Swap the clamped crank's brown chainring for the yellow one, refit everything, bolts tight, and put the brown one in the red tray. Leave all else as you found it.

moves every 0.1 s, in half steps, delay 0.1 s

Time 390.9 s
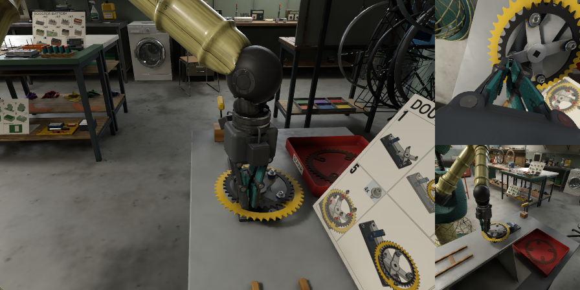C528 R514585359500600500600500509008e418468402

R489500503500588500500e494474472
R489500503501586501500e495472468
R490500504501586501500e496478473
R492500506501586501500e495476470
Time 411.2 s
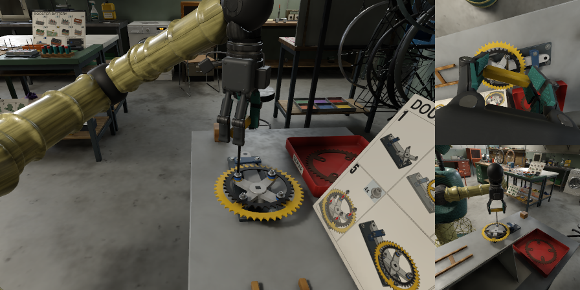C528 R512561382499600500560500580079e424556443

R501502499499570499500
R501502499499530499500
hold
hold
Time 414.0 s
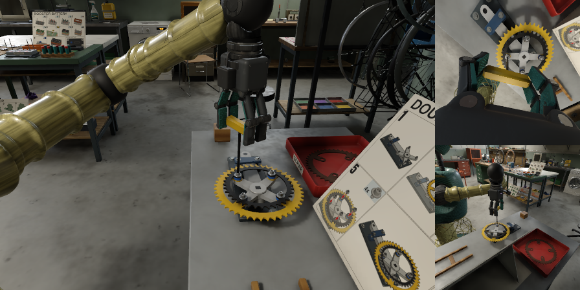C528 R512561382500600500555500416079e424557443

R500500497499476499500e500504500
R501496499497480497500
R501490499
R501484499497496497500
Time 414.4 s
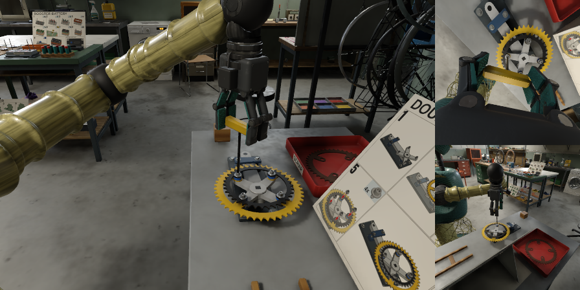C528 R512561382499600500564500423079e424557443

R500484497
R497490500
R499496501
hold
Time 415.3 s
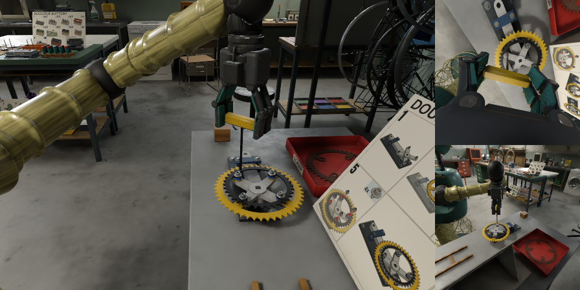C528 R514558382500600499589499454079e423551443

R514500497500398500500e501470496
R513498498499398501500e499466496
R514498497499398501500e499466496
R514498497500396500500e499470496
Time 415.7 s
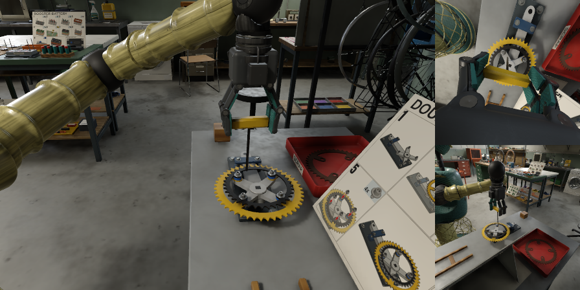C528 R517558381500600499595500530079e423544442

R514498497500396500500e496466496
R514498497500398500500e497464494
R514498497500398500500e497464494
R514498497499398501500e493458493
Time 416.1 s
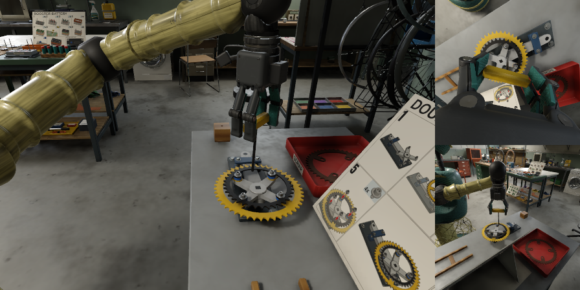C528 R520558380500600500546500589079e423536441

R514498497497398500500e490450490
R514498497499398499500e490446487
R514496497500398500500e490438485
R514496497500402500500e486422477
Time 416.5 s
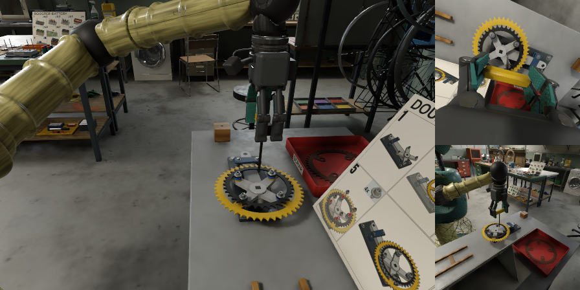C528 R524558380500600499470501595079e421524438

R514498500500406500500e483414472
R511498500500406500500e488430475
R513498498500400500500e496448479
R513500498500400500500e498456479
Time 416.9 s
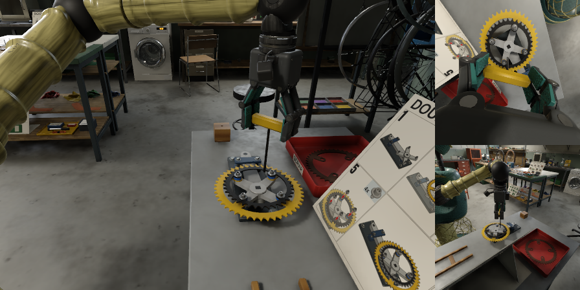C528 R526558379500600499419500559079e419511434

R511502497499414499500e498464482
R508502500499436499500e498474487
R503502500500466500500
hold
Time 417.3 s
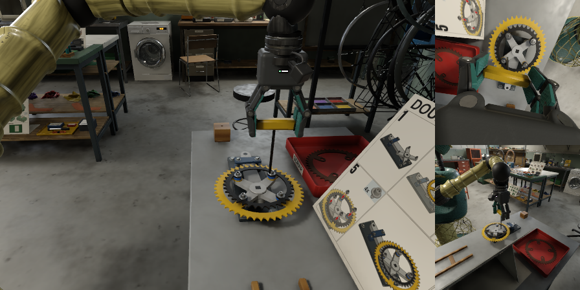C528 R529559379501600499400501495079e419503429

hold
hold
hold
Re497482492
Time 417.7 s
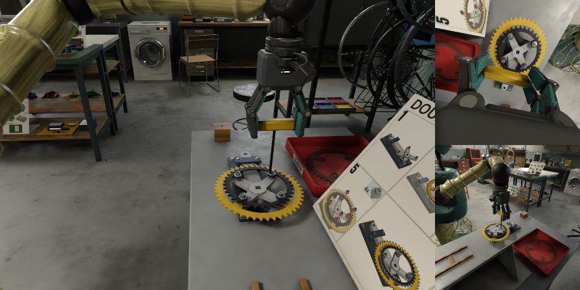C528 R529559379501600499400501494079e419503429

Re493470485
hold
hold
hold
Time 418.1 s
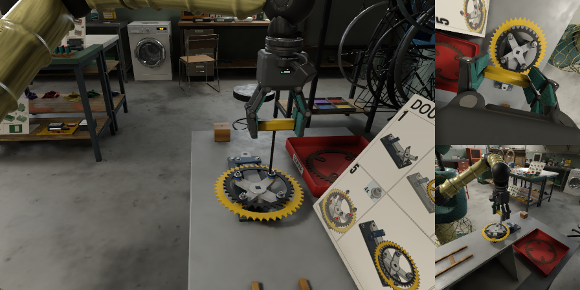C528 R529559379501600499400501494079e418499427

R504500510
R507502518
R510504521
R510502518
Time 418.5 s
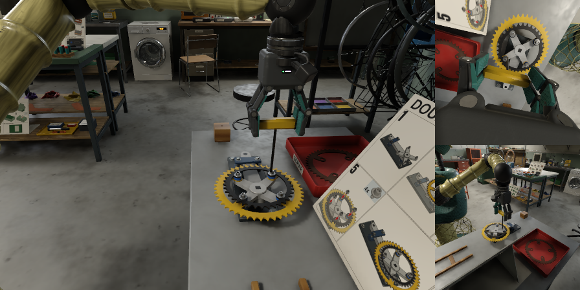C528 R531559382500600499400500494079e419499428

R504500510
R500502503
R500504500
R500506500
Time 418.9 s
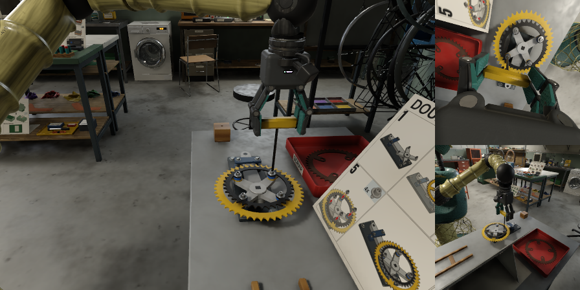C528 R532560383501600499400501494079e419500428

hold
hold
hold
hold
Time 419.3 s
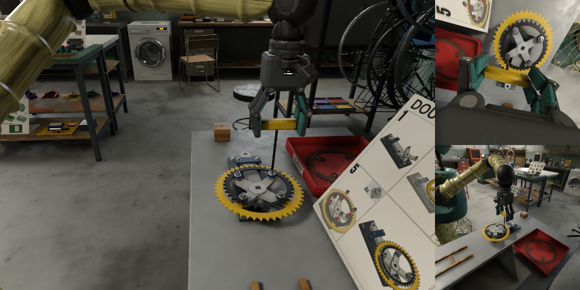C528 R531561383500600499400500494079e419500428

R500500500501528499500e503516508
R500502500501558499500
R500504500500580500500e507538518
R500504500499596499500e509548523
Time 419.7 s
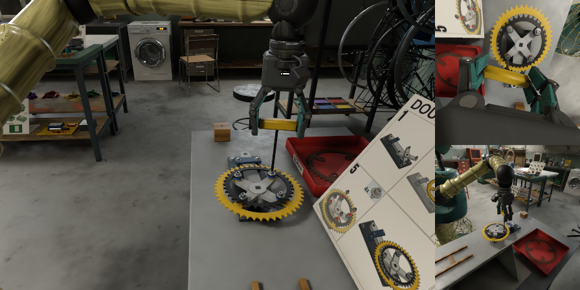C528 R531561383500600500405500531079e420504430

R500504500499606499500e510548521
R500502500499608499500e510546518
R500502500499606499500e511546517
R500502500499606499500e509546517
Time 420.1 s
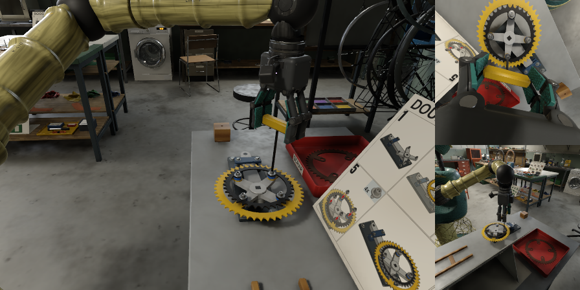C528 R531561383500600500448500585079e422512433

R500502500500606497500e511544514
R500502500500608497500e509544514
R500502500499608499500e511542511
R500502500499606499500e511542511
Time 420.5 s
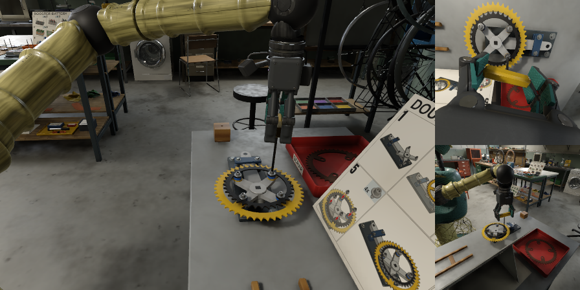C528 R531561383500600500526500597079e424521436

R500502500500606497500e510540510
R499502499500606497500e511540508
R500502500500606500500e513538507
R500502500500602500500e511534506
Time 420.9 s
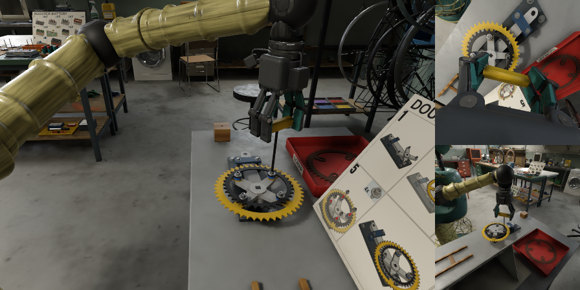C528 R531561383500600500592500539079e428531438

R500502500499584499500
R500502500499562499500e504522504
R500502500500534500500
R500502500500512500500
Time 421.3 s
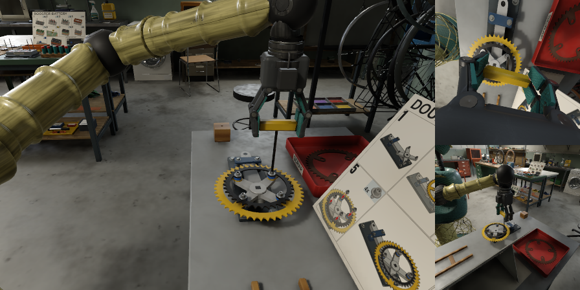C528 R531561384500600499600500493079e429535439

R499502499
hold
R500502500500502500500
R500502500500520500500e504510501
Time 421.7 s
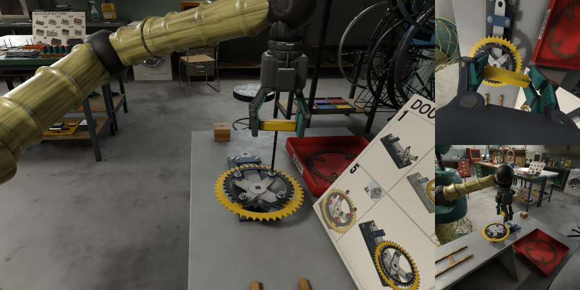C528 R531561384500600499600500491079e429535439

R500502500500542500500
R500502500500564500500e499494499
R499502499500580500500
R499502499501588499500
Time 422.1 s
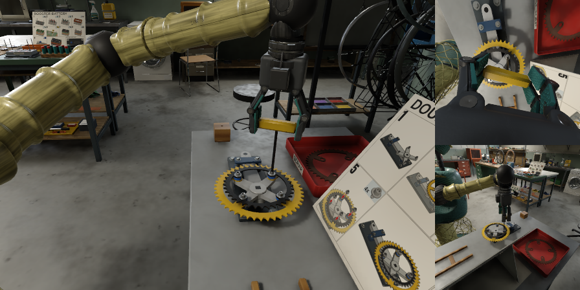C528 R531561384500600499586499449079e429535439

R500502500500588500500
R500502500500572500500
R500502500500554500500e492486500
R500502500500532500500
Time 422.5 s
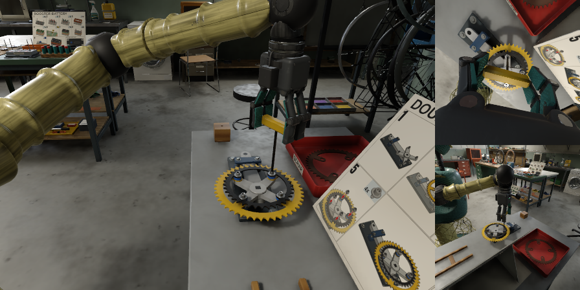C528 R531561384500600500549500413079e429535439

R500502500500514500500
hold
hold
R497502500499488499500
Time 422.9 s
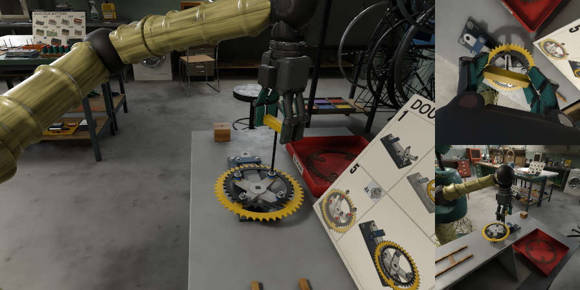C528 R532561384500600500545500411079e429534439

R497500500499476499500
R500496500500480500500
R501490499
R500486500
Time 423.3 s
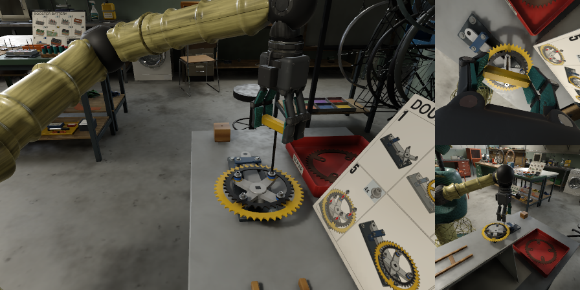C528 R532560384500600499555499417079e428532438

R499484499500494500500
R494488494500460500500e494482497
R490496487500424500500e487474496
R487500485500408500500e483466494
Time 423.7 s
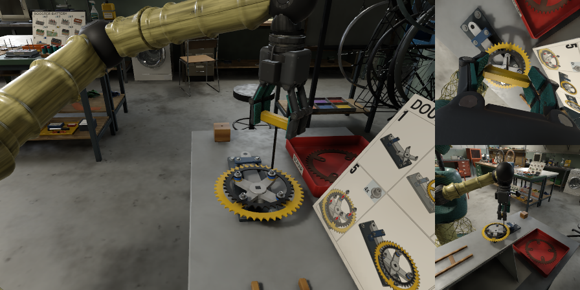C528 R531558382500600499577500437079e427528438

R489498486500404500500e482462493
R489496486500400500500e483460492
R487498485499398501500e482460490
R487498487499398501500e484458487
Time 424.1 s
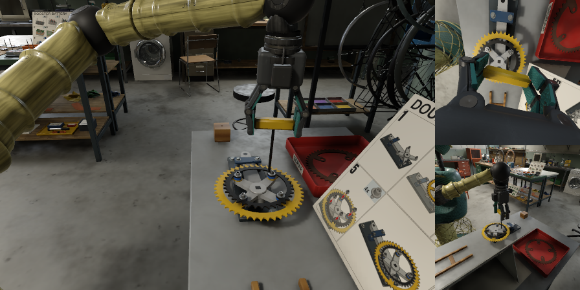C528 R528558379500600500600500507079e423519436

R487496487500398500500e482456487
R489496486500398500500e481454485
R487498485499398501500e481452482
R489498486500398500500e481452482
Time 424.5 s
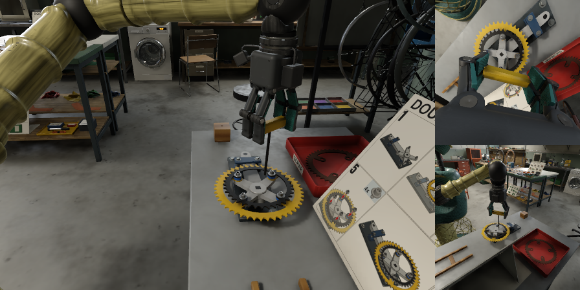C528 R526558376500600500573500568079e420511433

R490498487500404500500e486462486
R490498487499410499500e491482492
R490500487499414499500e494494497
R490500487499414501500e500506503
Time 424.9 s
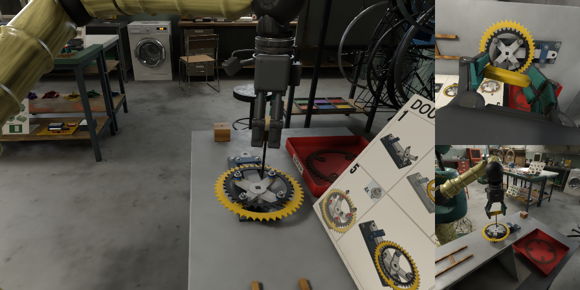C528 R523558373501600500510500600079e417503430

R490498487499414501500e501508504
R491500489499414501500e500504503
R490498487500414500500e499502501
R490498487500414500500e500506503
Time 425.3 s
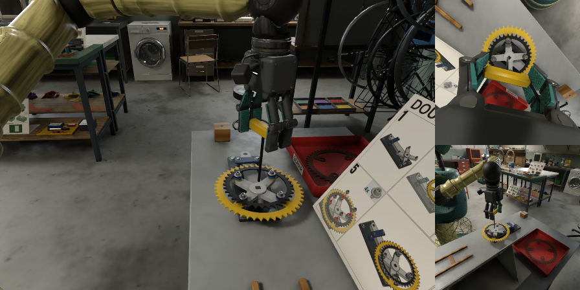C528 R521558370500600499440501580079e417504431

R489498489499416501500e500506503
R490498490499416501500e499502501
R490498487500414500500e499504501
R489498486500412500500e504518507
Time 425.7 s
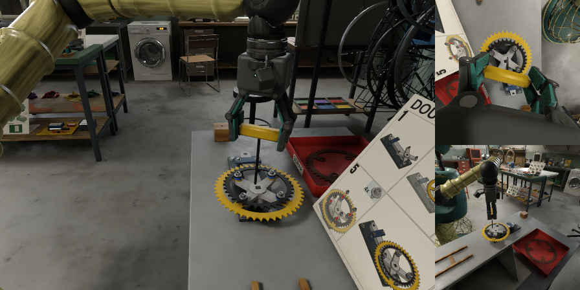C528 R519558367500600499404501527079e417505431

R490500487499412501500e509528511
R491504492499420501500e509526511
R491506492500434500500e507520507
R494504494500464500500e503510503
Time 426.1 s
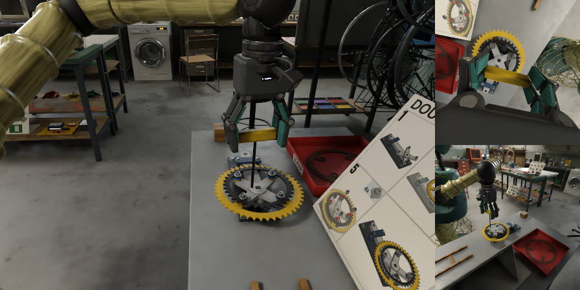C528 R517558365500600499405500468079e418510433

R497502497500488500500e503502500
hold
hold
R491500494e509532511
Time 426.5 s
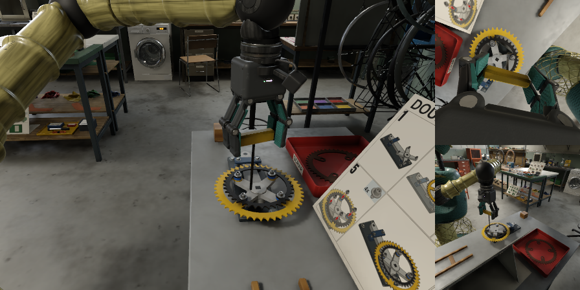C528 R517559365500600499407500463079e418510433

R484502490e516560521
R484504493e511552517
R484502493e506528508
R489502494e503512503
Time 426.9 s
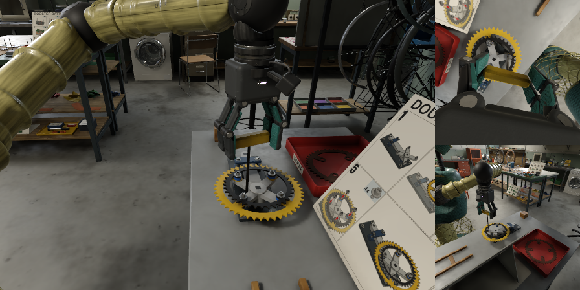C528 R514559363501600499407500463079e420520437

R496502499e503504500
R500506500e503504500
R500506500e503504500
Re503504500
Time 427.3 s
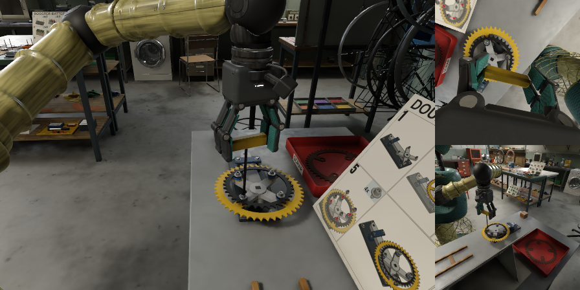C528 R513560363501600500407500463079e420521437

hold
hold
R500500500
R500496500
hold
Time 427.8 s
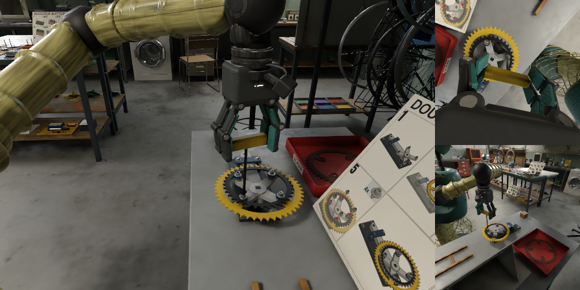C528 R513560363501600499407500463079e420521437

hold
hold
R499500499
R499504499
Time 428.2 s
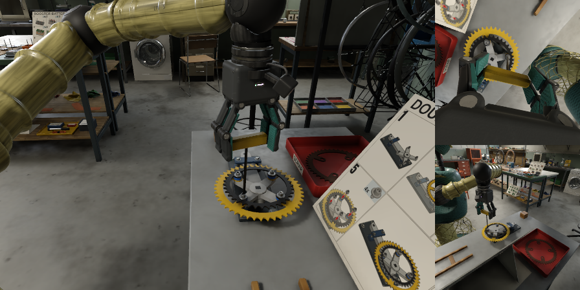C528 R514560363500600499407500463079e420521437

R500506500
hold
hold
R500500500
R500496500
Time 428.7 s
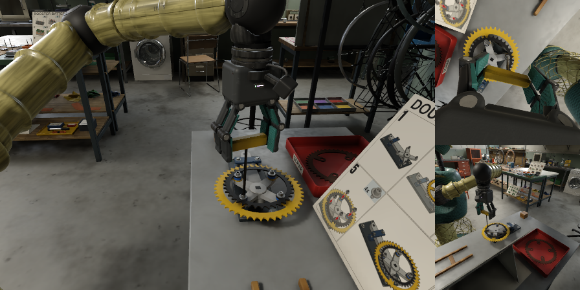C528 R513560363500600499407500463079e420521437

R500494500
hold
R497500500
R499504501
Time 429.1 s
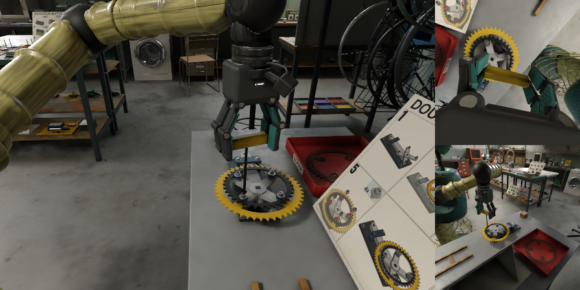C528 R513559363501600499407500463079e420520437

R500504500
R500504500
hold
R500502500500500500500
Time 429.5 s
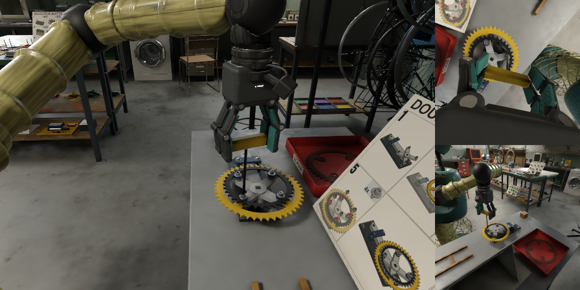C528 R513560363500600500407500463079e420521437

hold
hold
R500502500499526499500e509524506
R500504500499556499500
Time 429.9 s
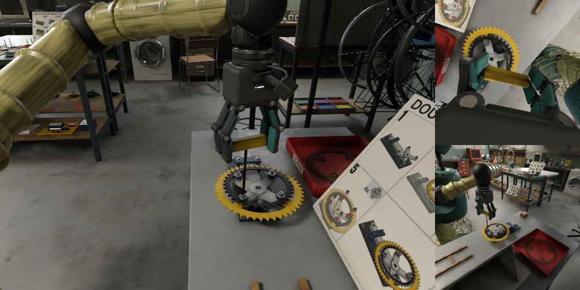C528 R513560363500600500406500465079e420520437

R501504499499582499500e517542508
R500502497499600499500e521552510
R500502497499606499500e521554510
R500502500499608499500e521550507
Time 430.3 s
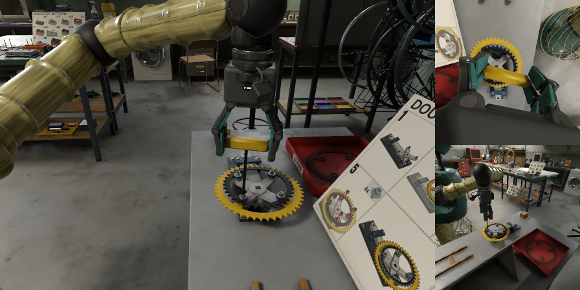C528 R513561363500600500408500539079e425532439

R499502499499608499500e521552507
R499502499499608499500e524554504
R500502500499608499500e521554504
R500502500499606499500e523548500
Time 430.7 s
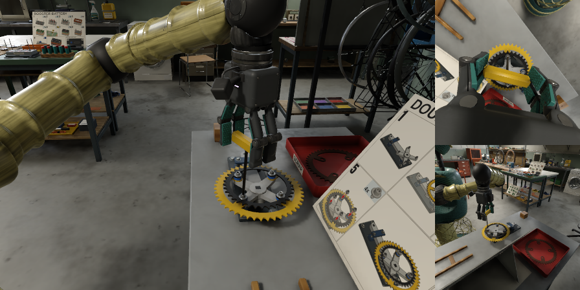C528 R513561363500600500466500594079e430542440

R500502500499606499500e520544500
R499502499499608499500e520546500
R499502499499606499500e523546497
R499502499499604499500e523550497
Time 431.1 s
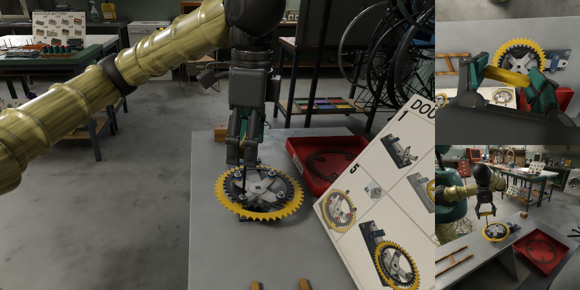C528 R513561363500600500545500589079e435552440

R500502500500602500500
R500502500500600500500
R500502500499584499500e493494501
R500502500499564499500e476462504
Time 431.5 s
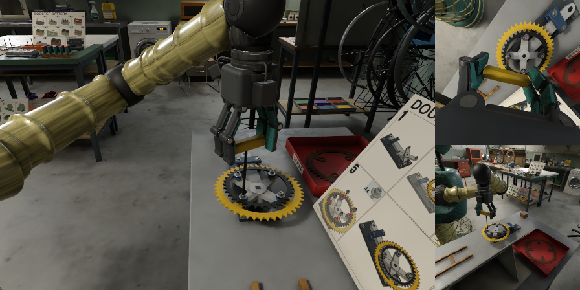C528 R513561363500600500593500537079e436555440

R499502499500538500500
R499500499501514499500e490482502
R500500500500502500500
hold
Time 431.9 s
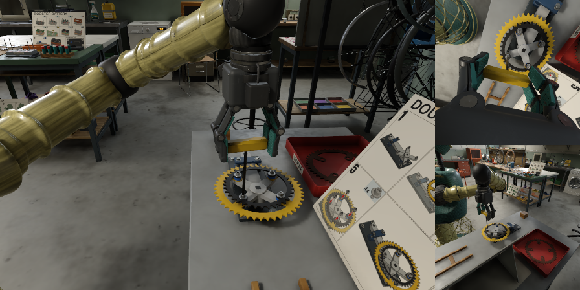C528 R513561363500600500598500521079e434550440

R500500500500500500500
R499500499500518500500e490482502
R500500497500540500500e479456502
R499500499500562500500e476454502
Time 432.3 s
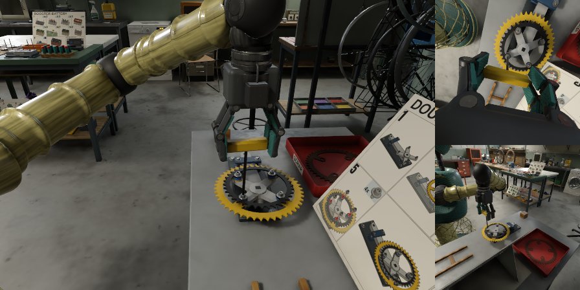C528 R513561363500600500599500511079e433549440

R500500500500578500500e477458500
R500500500500586500500
R500502500501586499500
R500502500501574499500e497496500
